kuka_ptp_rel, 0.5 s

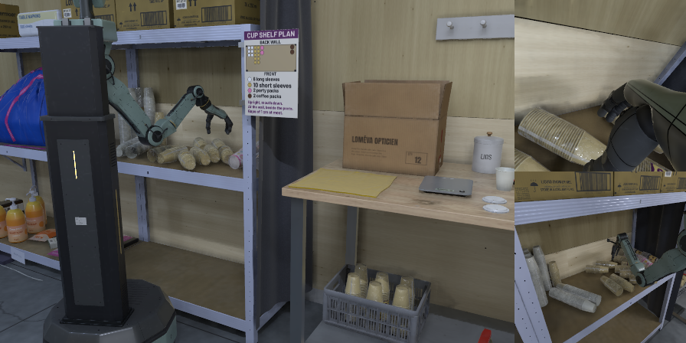R joints 36 32 98 -8 -90 36, 633 -401 971, 28 9 -96, 34 -94 1, 80, tips 13 7 149, 27 105 150, 5 107 150, -16 105 145. Torso joints 603. Base. Camera -1814 -900 1326, 97 11 -23, 11 -99 -1

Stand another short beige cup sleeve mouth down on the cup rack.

PTP_REL {A1 0.95, A2 -0.27, A3 -2.36, A4 0.61, A5 1.84, A6 -1.16}
GRIP(80.3)
